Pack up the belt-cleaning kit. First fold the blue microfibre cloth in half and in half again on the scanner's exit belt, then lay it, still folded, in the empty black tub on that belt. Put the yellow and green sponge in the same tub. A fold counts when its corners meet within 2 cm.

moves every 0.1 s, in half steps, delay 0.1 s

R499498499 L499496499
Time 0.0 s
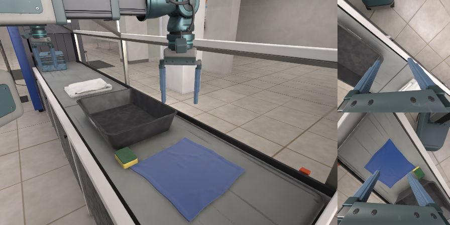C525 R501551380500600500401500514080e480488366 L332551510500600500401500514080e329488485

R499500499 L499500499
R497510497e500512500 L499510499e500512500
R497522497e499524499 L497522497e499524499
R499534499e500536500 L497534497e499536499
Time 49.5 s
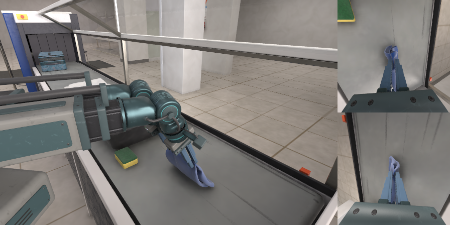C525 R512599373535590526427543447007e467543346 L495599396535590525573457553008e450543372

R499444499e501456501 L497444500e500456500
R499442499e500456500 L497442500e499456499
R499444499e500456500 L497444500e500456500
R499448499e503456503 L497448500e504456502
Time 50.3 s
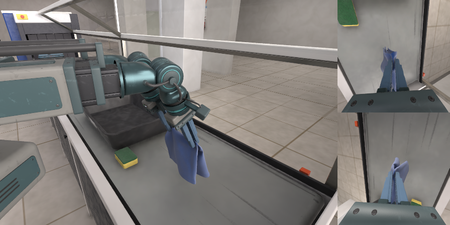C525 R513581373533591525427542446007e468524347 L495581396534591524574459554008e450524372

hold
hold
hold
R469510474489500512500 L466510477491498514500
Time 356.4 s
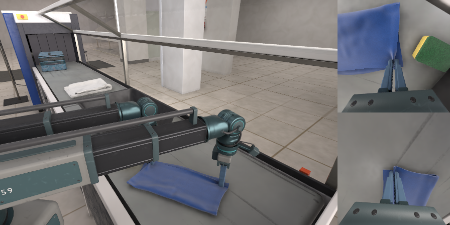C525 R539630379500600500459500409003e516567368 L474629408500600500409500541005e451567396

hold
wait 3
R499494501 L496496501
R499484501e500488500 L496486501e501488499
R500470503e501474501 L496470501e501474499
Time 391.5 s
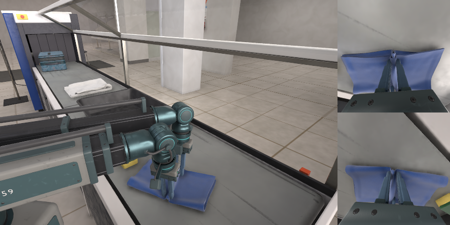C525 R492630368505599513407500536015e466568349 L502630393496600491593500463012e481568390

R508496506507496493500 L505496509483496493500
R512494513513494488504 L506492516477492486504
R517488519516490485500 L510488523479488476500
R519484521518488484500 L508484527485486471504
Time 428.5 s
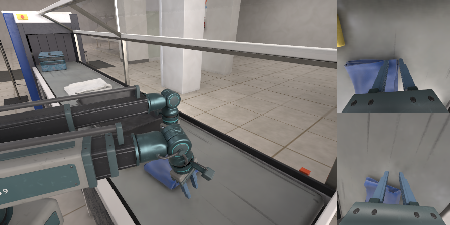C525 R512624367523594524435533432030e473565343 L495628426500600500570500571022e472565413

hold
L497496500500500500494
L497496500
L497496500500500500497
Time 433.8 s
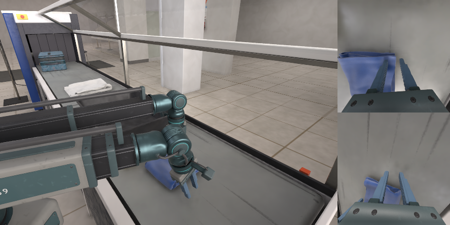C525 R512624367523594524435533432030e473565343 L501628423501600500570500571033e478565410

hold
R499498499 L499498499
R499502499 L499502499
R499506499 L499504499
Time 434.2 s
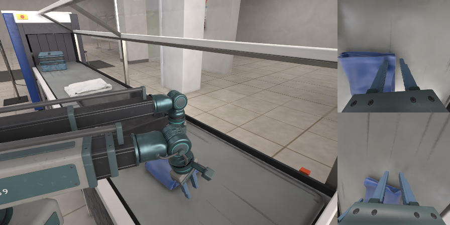C525 R512625367523594524435533432030e473565343 L501628422500600500570500571033e478565410

L499502499
hold
hold
L499498499500500500492
hold
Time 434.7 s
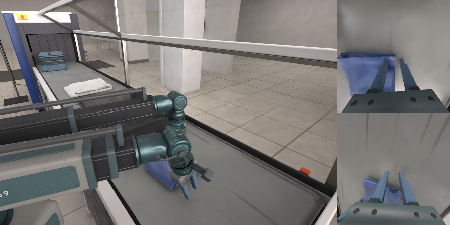C525 R512625367523594524435533432030e474566343 L501629422500600500570500571033e478566411

hold
L500498500501500499492
hold
L503498503500500497492
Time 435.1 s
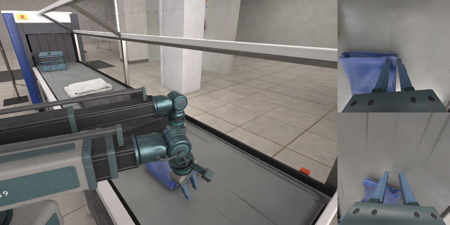C525 R512625367523594524435533432030e474566343 L500629422499600499570501571020e479566410

hold
L501498504503500497495
hold
L503498503501500499497
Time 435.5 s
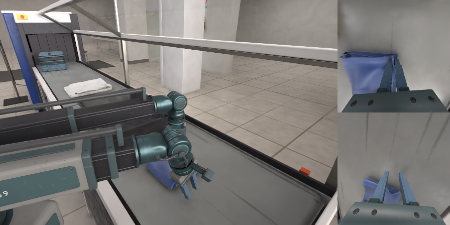C525 R512625367523594524435533432030e474566343 L500629422500600500570500571008e478566410

hold
hold
L500498503
L499498501501500499497
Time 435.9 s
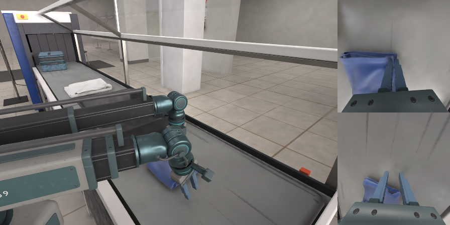C525 R512625367523594524435533432030e474566343 L501629422500600499570501571005e478566410

L497498500
L496498498
L495498497
L492498494
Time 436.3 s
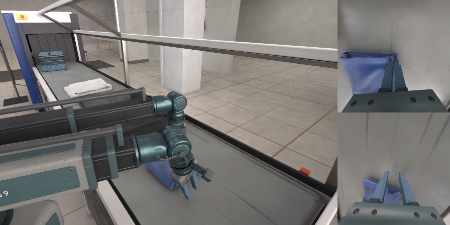C525 R512626367523594524435533432030e474566343 L500629422500600500570500571004e478566410

L491496492
hold
hold
hold
L493494495508500491500
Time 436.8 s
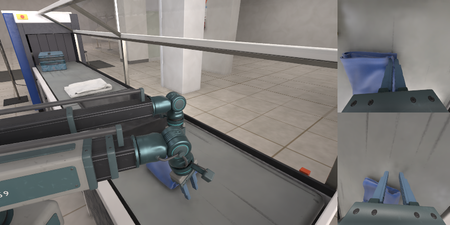C525 R512626367523594524435533432030e473566343 L500629421501600500570499571004e477566409

L493492495518500481500
L492488494523500477500
L490484495524500476500
L489478496524500476500
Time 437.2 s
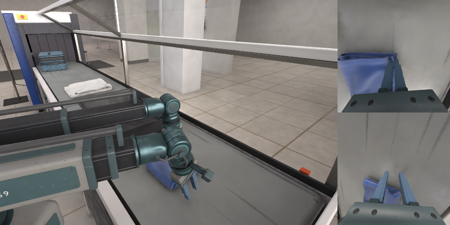C525 R512626367523594524435533432030e473566343 L499628421511599511569485570004e470566403

L485476498521500479500
L480484502
L479494503501500499500
L486502502495500507500
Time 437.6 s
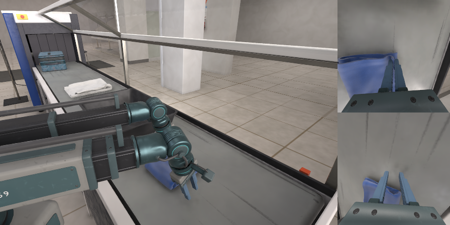C525 R512626367523594524435533432030e473566343 L496625420525594524566466567004e458566394

L494504500492500509500
hold
L497498500497500503500
L497496500
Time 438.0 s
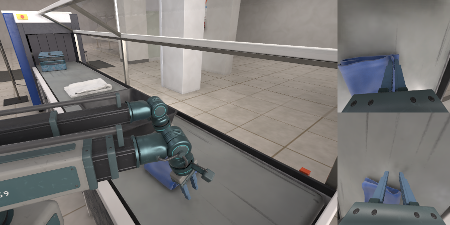C525 R512626367523594524435533432030e473566343 L495627421520596520567472568004e460566397

hold
hold
L493494498501500499500
L487494498503500497500
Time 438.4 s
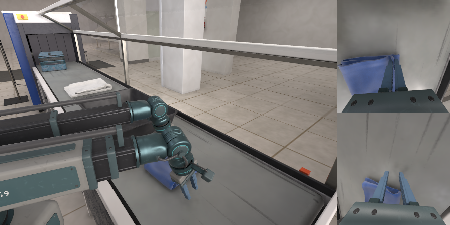C525 R512626367523594524435533432030e473566343 L495627421520596520568472568004e459566397

L487494498
L494494500
hold
hold
L500496500500500500516
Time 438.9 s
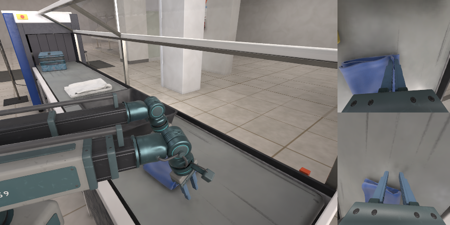C525 R512626367523594524435533432030e473566343 L493626421521596521567471568004e457566396

hold
hold
hold
hold
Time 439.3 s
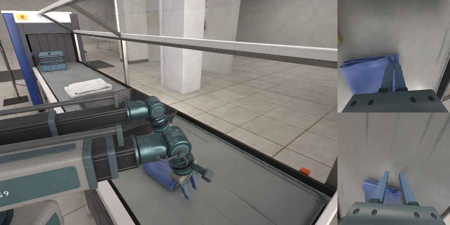C525 R512626367523594524435533432030e473566343 L493626421521596520567471568014e458566396

hold
hold
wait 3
L500486500509500489500
L503474500520500480500
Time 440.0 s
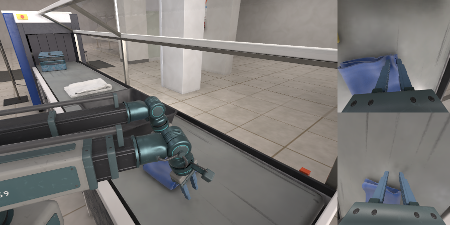C525 R512626367523594524435533432030e473566343 L494626421524594523566467567020e456566395

L500466497523500477500
L499466496523500477500
L496468493518498481500
L496476490513498488500
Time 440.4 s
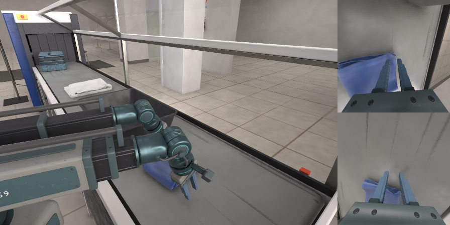C525 R512626367523594524435533432030e473566343 L494620420536586536560449561020e449566388

L499486493506500495500
hold
hold
L497496500500500500500
hold
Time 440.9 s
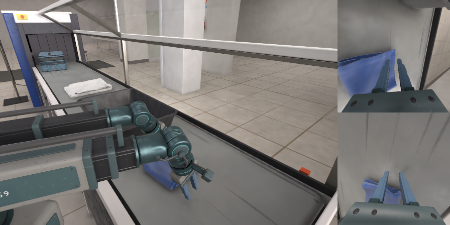C525 R512626367523594524435533432030e473566343 L494618419540583540558444559020e446566384

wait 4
R497494500 L499494499
R497490500 L499490499
R500490500 L497490500
R500492500 L497492500
hold
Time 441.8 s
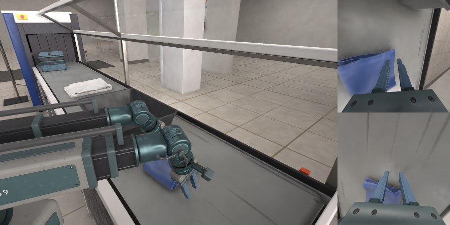C525 R512625367523594524435533432030e474565343 L493617419540583540558444559020e446565384

hold
hold
L505514509490500509510
L512530516479500521500
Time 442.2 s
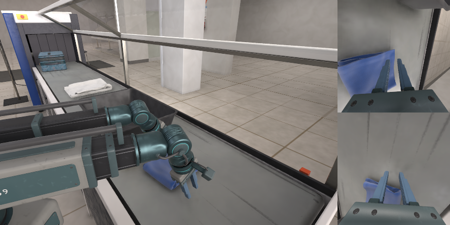C525 R512624367523594524435533432030e474565343 L494617419539583540558444559020e446565384

L516534521474500525500
L510528515474500525500
L505522509476500524500
L503518503476500524500
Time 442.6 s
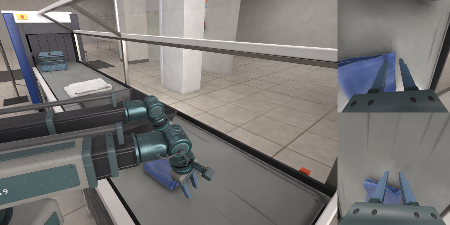C525 R512625367523594524435533432030e474565343 L496624423524594524566465567030e458565396

L499514501474500525500
L499508501474500525500
L500504500479500519500
L500500500487500512500
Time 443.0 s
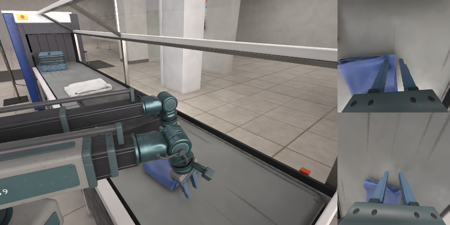C525 R512624367523594524435533432030e473565343 L497628423504600504570494571030e472565410

L499498499493502507500
hold
hold
L497496500501498499492
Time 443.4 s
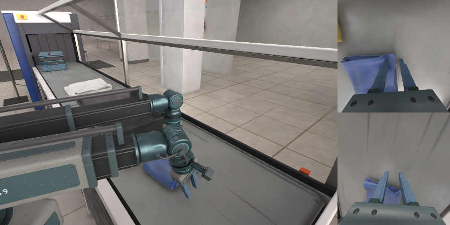C525 R512625367523594524435533432030e473565343 L497628423500600499571501571030e475565412

hold
hold
hold
hold
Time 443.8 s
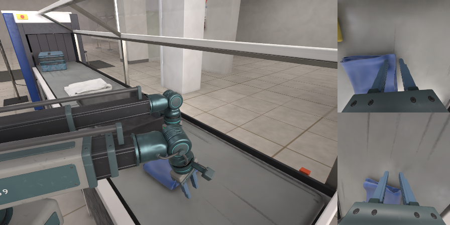C525 R512625367523594524435533432030e473565343 L497628423500600500570500571030e474565411

L499496499500500500492
hold
L500496500501500499493
hold
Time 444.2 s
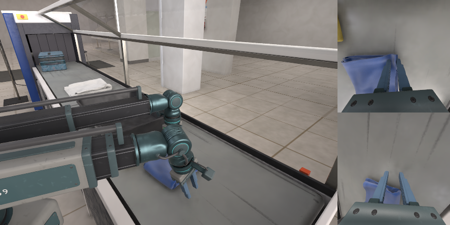C525 R512624367523594524435533432030e473565343 L497628423500600499570501571015e474565411

L500496500500500500497
hold
hold
hold
